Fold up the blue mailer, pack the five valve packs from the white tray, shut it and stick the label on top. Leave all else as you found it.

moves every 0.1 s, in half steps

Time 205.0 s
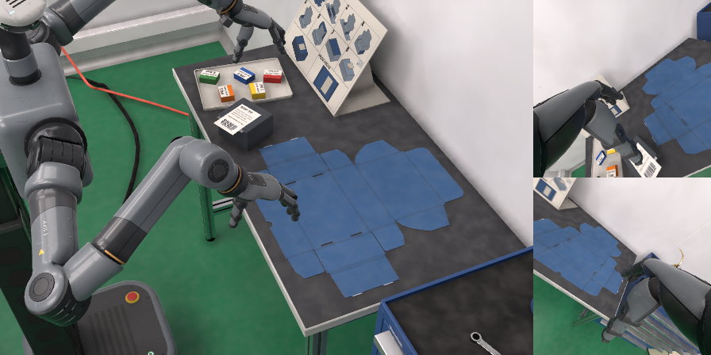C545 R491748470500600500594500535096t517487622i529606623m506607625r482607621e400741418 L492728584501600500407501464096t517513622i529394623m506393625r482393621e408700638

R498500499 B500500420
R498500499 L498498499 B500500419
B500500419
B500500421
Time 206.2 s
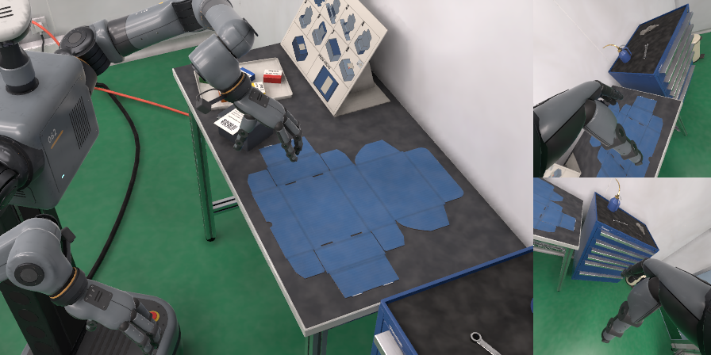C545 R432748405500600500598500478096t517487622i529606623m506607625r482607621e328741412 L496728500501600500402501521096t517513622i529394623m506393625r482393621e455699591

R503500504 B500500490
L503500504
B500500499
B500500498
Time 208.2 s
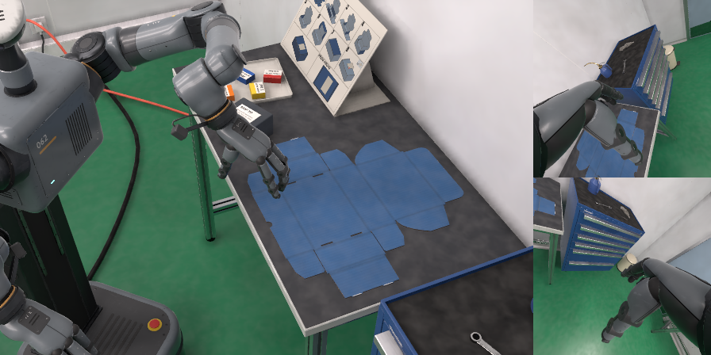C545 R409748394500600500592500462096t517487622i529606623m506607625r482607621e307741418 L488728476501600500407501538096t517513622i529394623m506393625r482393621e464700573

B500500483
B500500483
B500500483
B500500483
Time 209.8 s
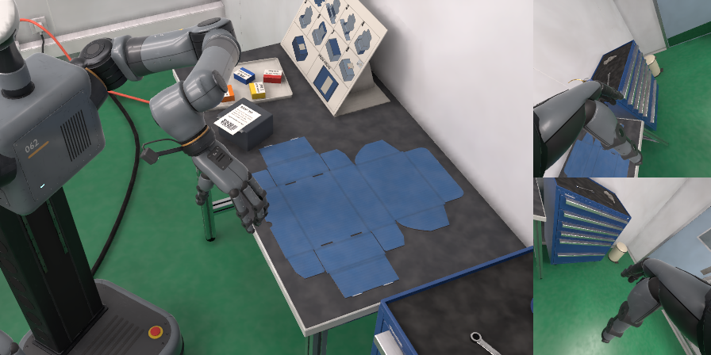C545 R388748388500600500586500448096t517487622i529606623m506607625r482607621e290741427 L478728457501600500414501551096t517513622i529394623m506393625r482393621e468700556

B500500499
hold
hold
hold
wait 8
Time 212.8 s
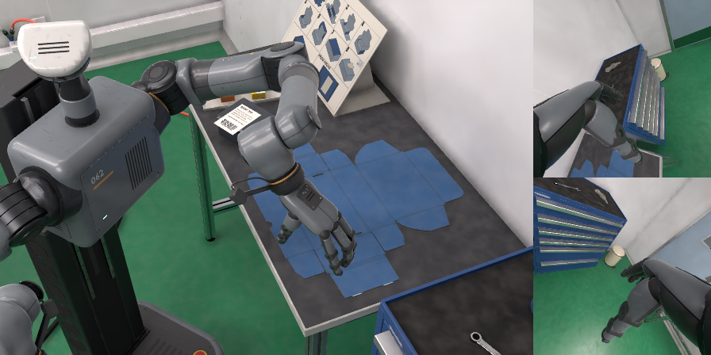C545 R427749364499600500586501448096t517487622i529606623m506607625r482607621e328741404 L517728433500600500414500551096t517513622i529394623m506393625r482393621e506700533

B507500502
B500500508
B499500519
L501500503 B499500532
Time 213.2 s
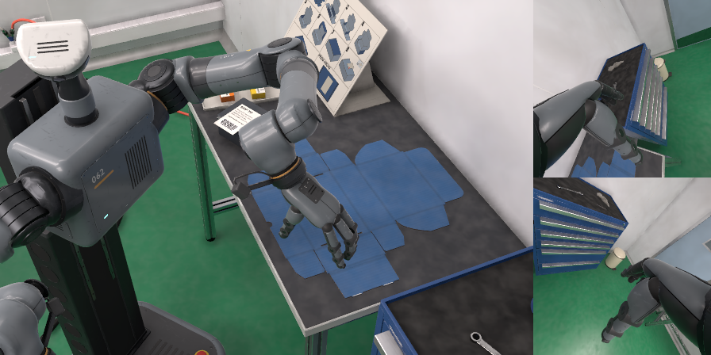C545 R431748365500600500587500451096t517487622i529606623m506607625r482607621e332741402 L518727438501600500413501548096t517513622i529394623m506393625r482393621e507700535

R509502500 B500500542
B500500550
L503500504 B500500558
R498498504 B500500565
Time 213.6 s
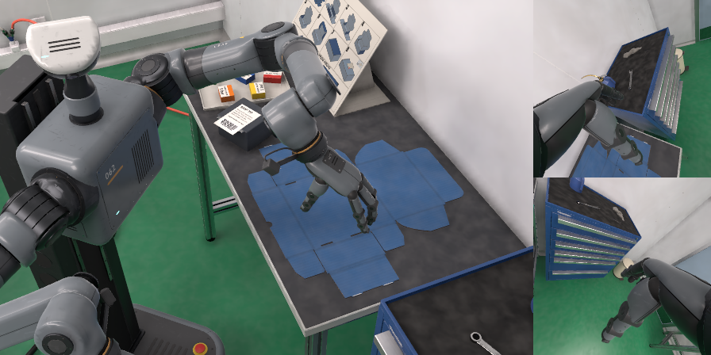C545 R455748373500600500594500466096t517487622i529606623m506607625r482607621e349741394 L530728459501600500406501534096t517513622i529394623m506393625r482393621e502700552

B500500570
L501498503 B500500575
B500500579
L501500503 B500500580
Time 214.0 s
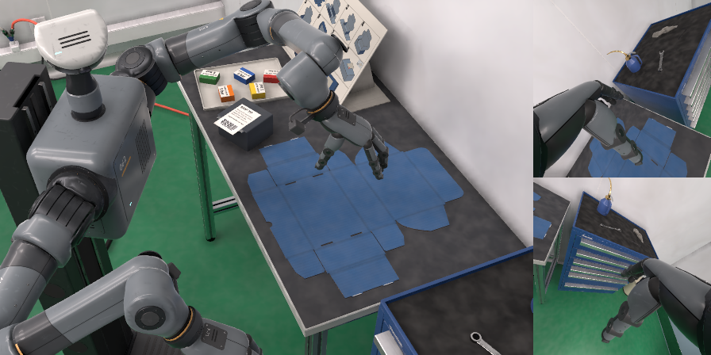C545 R485748391500600500599500488096t517487622i529606623m506607625r482607621e376741387 L538728491501600500401501512096t517513622i529394623m506393625r482393621e491700575

R499498502 B500500581
R499498502 B500500579
B500500576
B500500572
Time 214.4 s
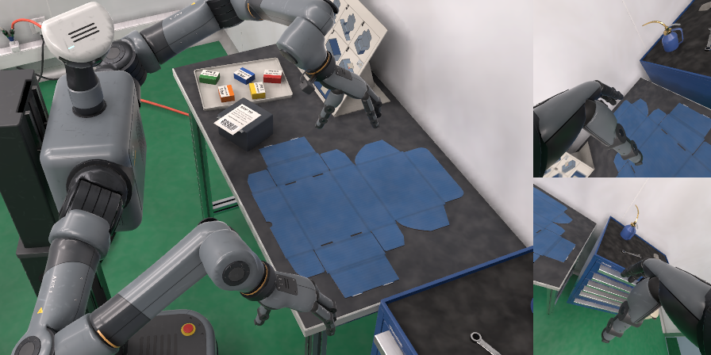C545 R510748416500600500599500511096t517487622i529606623m506607625r482607621e406741387 L539728526501600500401501488096t517513622i529394623m506393625r482393621e473700597

B500500566
B500500560
L499500497 B500500552
B500500542
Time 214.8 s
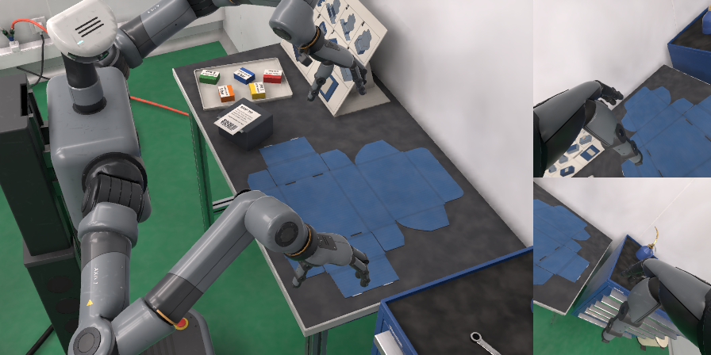C545 R525748438500600500596500528096t517487622i529606623m506607625r482607621e429741391 L534728551501600500404501471096t517513622i529394623m506393625r482393621e456700610

R497500496 B500500532
L500498496 B500500522
B500500511
R500500496
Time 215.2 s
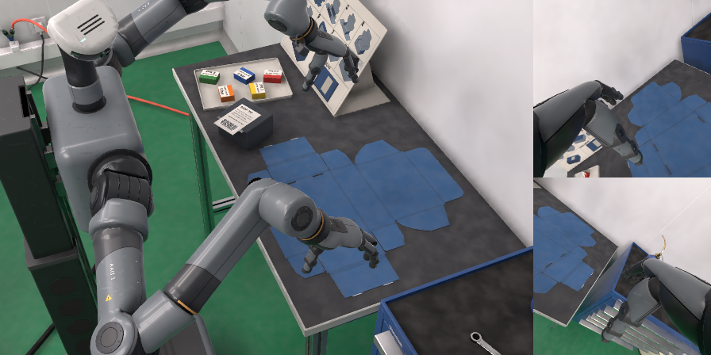C545 R529748445500600500594500534096t517487622i529606623m506607625r482607621e437741394 L532728558501600500406501466096t517513622i529394623m506393625r482393621e449700614

L499500497
hold
L500500500
hold
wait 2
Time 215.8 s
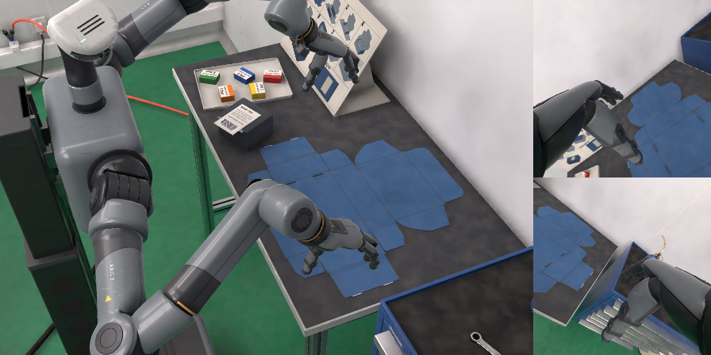C545 R529748444500600500594500533096t517487622i529606623m506607625r482607621e437741394 L532728558501600500406501466096t517513622i529394623m506393625r482393621e449700614

Lm500501500
Lm500515500r501508501
Lm500547486r503537497
Li500501500m500555466r505562472
Lm500543454r504555453
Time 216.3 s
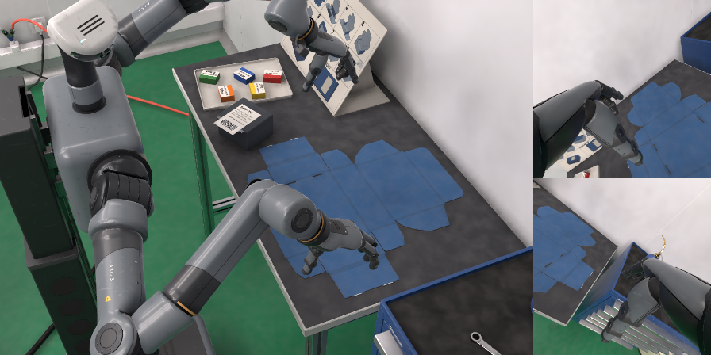C545 R529748444500600500594500533096t517487622i529606623m506607625r482607621e437741394 L532728558501600500406501466080t517513622i529394624m506437611r485432616e449700614

Lm500519464r502528452
Lr500506472
Lr500500490
Lr500500496
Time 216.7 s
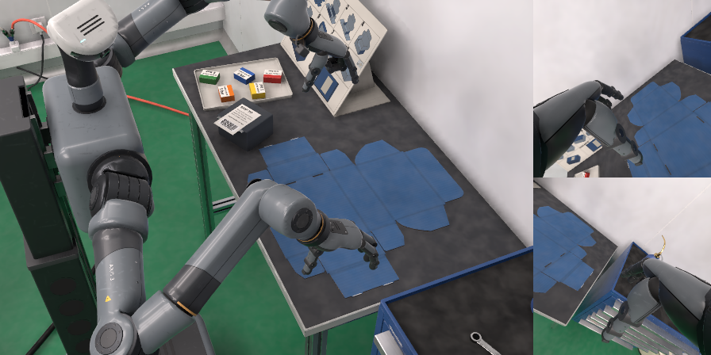C545 R529748444500600500594500533096t517487622i529606623m506607625r482607621e437741394 L532728558501600500406501466071t517513622i529395624m506456575r487460569e449700614

hold
L499504493496500500500
L498512481487500500500
L498520470479500501500e499510506
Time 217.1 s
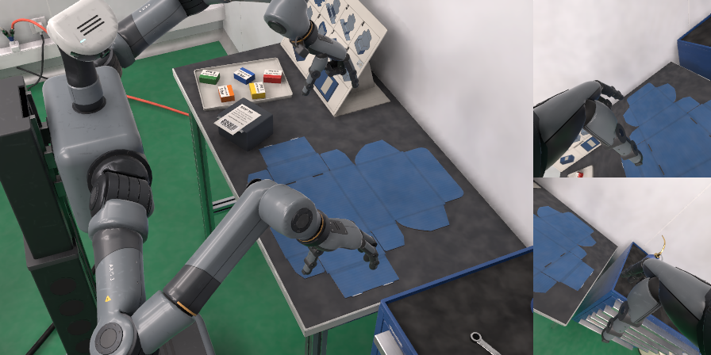C545 R529748444500600500594500533096t517487622i529606623m506607625r482607621e437741394 L532729555501600494406499466071t517513622i529395624m506456575r487460567e450701614

L494526459470498501500e498510508
L490528445461496502500e496518512
L484532434450494506500e498526513
L480530425442490509500e496530516
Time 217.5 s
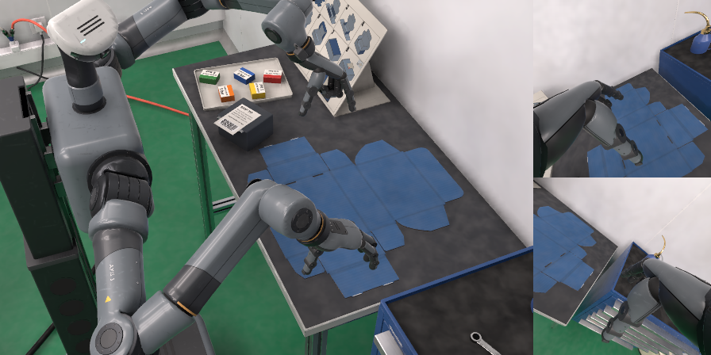C545 R529748444500600500594500533096t517487622i529606623m506607625r482607621e437741394 L529736541499593463407485465071t517513622i529395624m506456575r487460567e449704616

L475524418432486515500e495534518
L468516412422482521500e495538520
L464504412413476530500e492542521
L463492418409470539500e489544521
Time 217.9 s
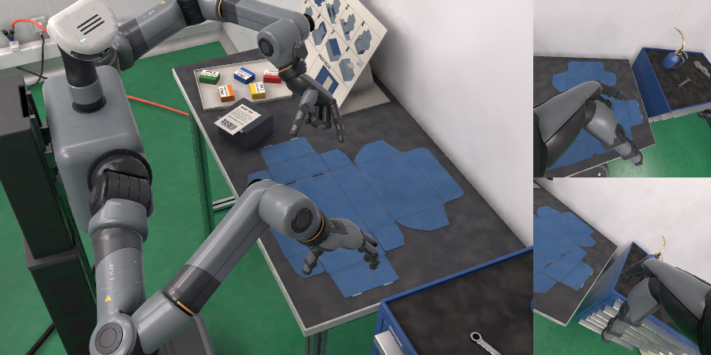C545 R529748444500600500594500533096t517487622i529606623m506607625r482607621e437741394 L522737520495556417419449471071t517513622i529395624m506456575r487460567e448712620

L468480430402462551500e486550522
L477466444398458560500e485550521
L490460463394454572500e484552519
L503458486391450582500e484554519
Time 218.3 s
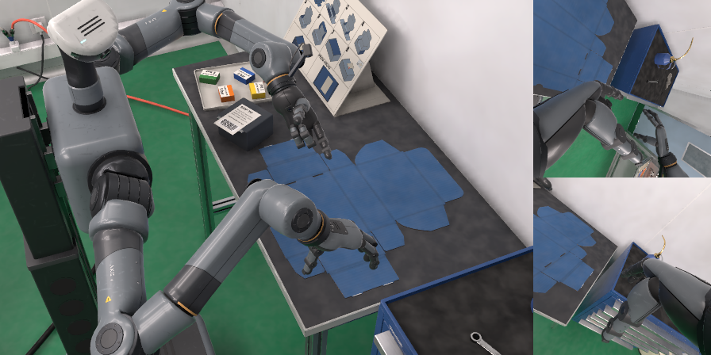C545 R529748444500600500594500533096t517487622i529606623m506607625r482607621e437741394 L519727508517485403460409507071t517513622i529395623m506456575r487460567e445722624

L517464506390448592500e479552519
L528478523392448598500e482550513
L539494538392448602500e484546510
L541512548393448605500e486542506
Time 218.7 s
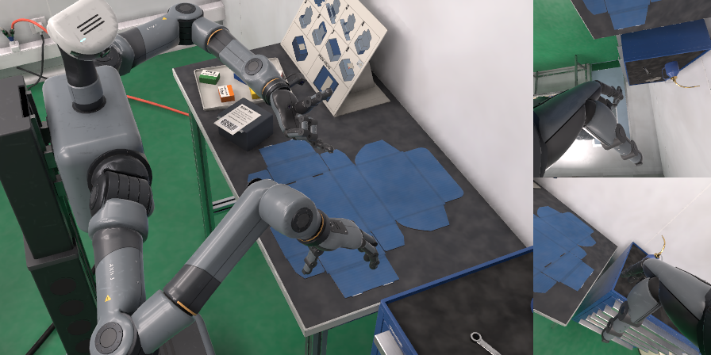C545 R529748444500600500594500533096t517487622i529606623m506607625r482607621e437741394 L528722515575457449510432572071t517513622i529395623m506456575r487460567e442731627

L537536550398450603500e490540502
L529552548399450601500e494536499
L519566543404450597500e497530496
L506580537409450595500e500526496
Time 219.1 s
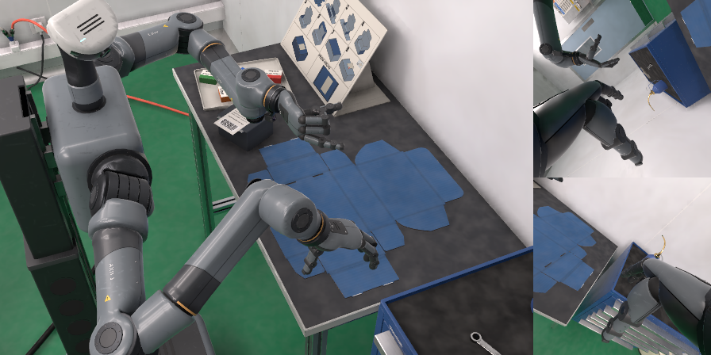C545 R529748444500600500594500533096t517487622i529606623m506607625r482607621e437741394 L534736527600509499500506600071t517513622i529395623m506456575r487460567e440738627

L491588531414450589500e501522494
L479592528421446585500e501520494
L467592521431446579500e502516492
L456592516440446573500e504516493
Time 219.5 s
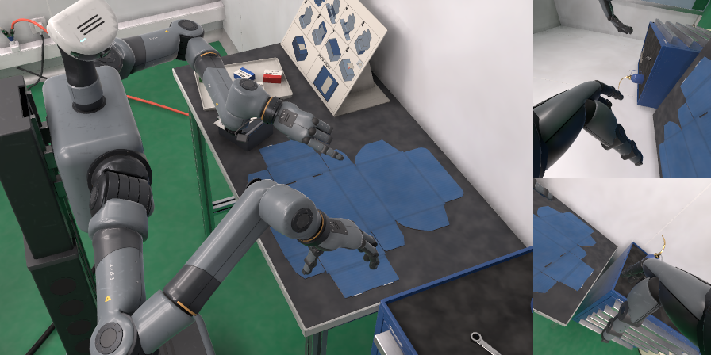C545 R529748444500600500594500533096t517487622i529606623m506607625r482607621e437741394 L528758533571569511447542574071t517513622i529395623m506456575r487460567e440743625

L449588512450446567500e504514493
L444580512458448560500e504514493
L443570511467450553500e503512495
L443562511474454547500e504510493
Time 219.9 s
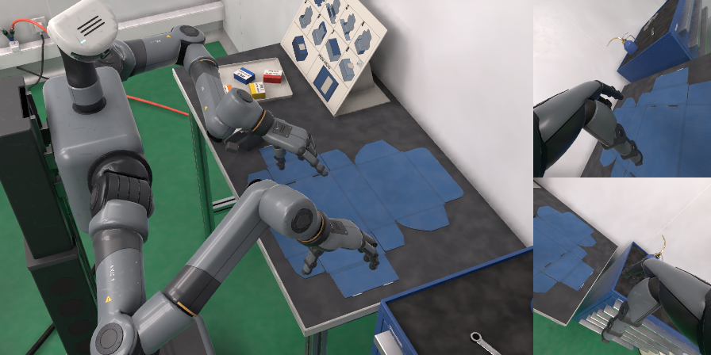C545 R529748444500600500594500533096t517487622i529606623m506607625r482607621e437741394 L515776536532595506410528534071t517513622i529395623m506456575r487460567e440746624

L445550510481460542500e504508493
L449542508487464534500e503508495
L456534507491470527500e503506495
L465526507494476521500e502504496
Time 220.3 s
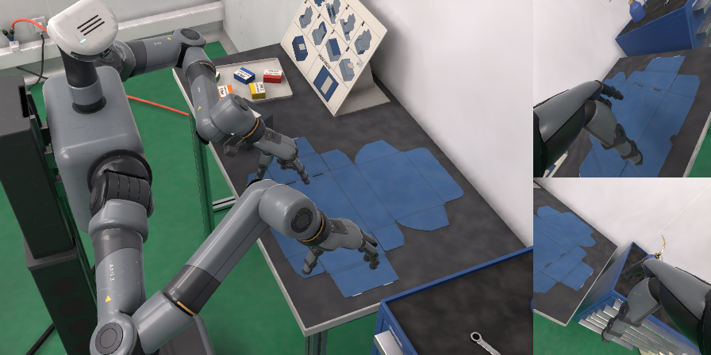C545 R529748444500600500594500533096t517487622i529606623m506607625r482607621e437741394 L504785538508600501401508508071t517513622i529395623m506456575r487460567e441748623

L472520506496482516500e502502496
L483510503499488511500
L493504501
hold
